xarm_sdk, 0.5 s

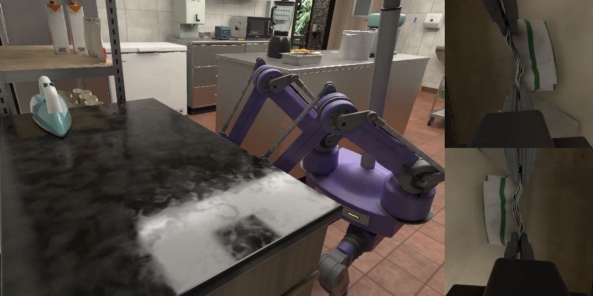R 584 -323 539, 88 26 -40, 41 -1 91, 4. L 582 -218 534, 92 -17 -35, -36 0 -93, 4. Camera 918 451 1140, -55 -73 -42, -81 58 4
right.set_servo_cartesian([584.3, -323.1, 539.0, 113.7, -6.5, 103.7])
right.set_gripper_position(45)
left.set_servo_cartesian([581.7, -218.3, 534.0, -110.5, -3.6, -99.4])
left.set_gripper_position(46)

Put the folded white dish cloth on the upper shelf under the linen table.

right.set_servo_cartesian([578.4, -323.1, 533.3, 114.3, -6.1, 103.6])
right.set_gripper_position(46)
left.set_servo_cartesian([574.8, -218.6, 528.6, -111.7, -3.5, -99.3])
left.set_gripper_position(47)
